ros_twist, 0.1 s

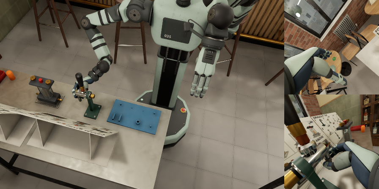R 458 -409 108, 90 15 -41, 16 -99 0, 24, tips 13 21 104, 20 58 106, 5 58 105, -8 35 52. L 551 112 551, 0 0 -100, -100 0 0, 81, tips 13 10 103, 18 -89 104, 3 -89 105, -11 -90 102. Base. Camera 1042 43 1126, -56 -12 -82, -27 96 4

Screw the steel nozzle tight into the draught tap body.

right_twist: {linear: {x: 0.009, y: 0.018, z: 0.000}, angular: {x: 0.04, y: 0.02, z: -0.56}}
right_gripper: {position: 0.024}
right_thumb: {thumb_x: 0.000, thumb_y: 0.000, thumb_z: 0.000}
right_index: {index_x: 0.000, index_y: 0.000, index_z: 0.000}
right_middle: {middle_x: 0.000, middle_y: 0.000, middle_z: 0.000}
right_ring: {ring_x: 0.000, ring_y: 0.000, ring_z: 0.000}
left_twist: {linear: {x: 0.000, y: 0.000, z: 0.000}, angular: {x: 0.00, y: 0.00, z: 0.00}}
left_gripper: {position: 0.081}
left_thumb: {thumb_x: 0.000, thumb_y: 0.000, thumb_z: 0.000}
left_index: {index_x: 0.000, index_y: 0.000, index_z: 0.000}
left_middle: {middle_x: 0.000, middle_y: 0.000, middle_z: 0.000}
left_ring: {ring_x: 0.000, ring_y: 0.000, ring_z: 0.000}
cmd_vel: {linear: {x: 0.000, y: 0.000}, angular: {z: 0.00}}
